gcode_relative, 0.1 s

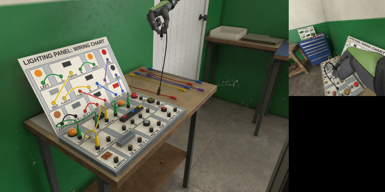R 396 -359 1153, -16 67 -72, 97 24 0, 1, tips 16 36 124, 16 58 126, 6 45 62, -10 43 55. Camera 488 514 1332, -3 -88 -47, -100 3 1

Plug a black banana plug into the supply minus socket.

G91 G1 X0.0 Y0.0 Z0.0 A0.0 B0.0 C0.0 S0.0
